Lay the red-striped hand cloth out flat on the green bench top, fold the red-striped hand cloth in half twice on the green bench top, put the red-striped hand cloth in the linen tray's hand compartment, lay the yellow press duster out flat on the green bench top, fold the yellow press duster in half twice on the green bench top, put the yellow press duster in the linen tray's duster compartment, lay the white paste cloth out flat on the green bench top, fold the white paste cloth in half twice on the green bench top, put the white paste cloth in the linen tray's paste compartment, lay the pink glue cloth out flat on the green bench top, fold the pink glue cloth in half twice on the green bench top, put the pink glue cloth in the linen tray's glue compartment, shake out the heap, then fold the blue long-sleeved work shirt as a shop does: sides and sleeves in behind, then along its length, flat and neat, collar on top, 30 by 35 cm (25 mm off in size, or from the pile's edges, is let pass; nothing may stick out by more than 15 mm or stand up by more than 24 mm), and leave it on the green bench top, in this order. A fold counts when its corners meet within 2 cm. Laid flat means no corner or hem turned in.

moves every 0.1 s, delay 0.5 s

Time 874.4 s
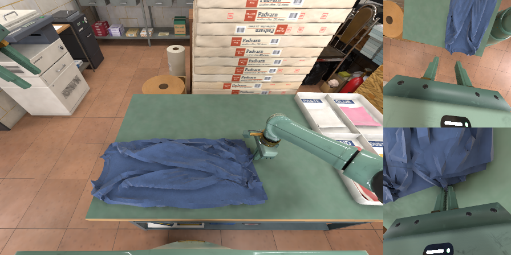C550 R575657336494600502501498600005e613582276 L404558338529595514498515401040e374540265 E500550

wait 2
R499496494
R498494488
R497493485
R497493485
R494495488
R491498491
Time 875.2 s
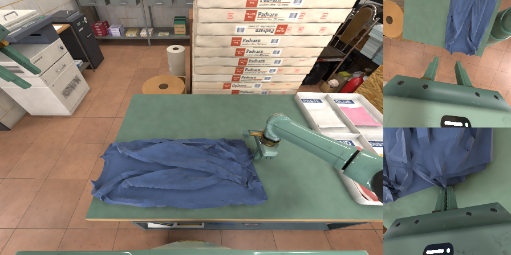C550 R575656336494600502501498600003e613582276 L404558338529595514498515401040e374540265 E500550

R489500493
R489500493
R489499492
R489499492
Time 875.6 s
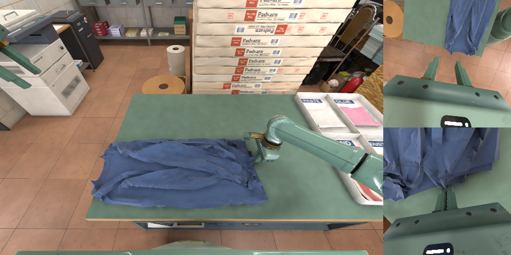C550 R574653330495600502501498600003e617580272 L404558338529595514498515401040e374540265 E500550

R489500494
R489500496
R488500497
R488500497
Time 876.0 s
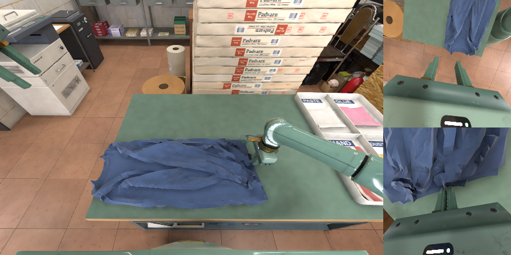C550 R570653327494600502501498600003e617581272 L404558338529595514498515401040e374540265 E500550

R487500497
R488499498500500500514
R493499499500500500506
R498499499
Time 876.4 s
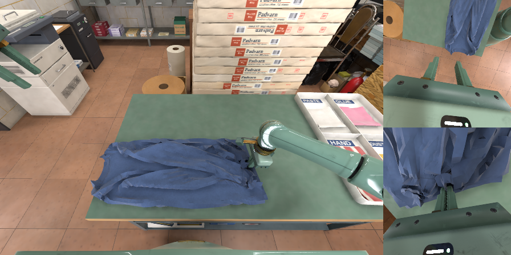C550 R564653324494600502501498600003e615582273 L404558338529595514498515401040e374540265 E500550

R500499499500500500497
hold
R500500500500500500505
R500500500500500500512
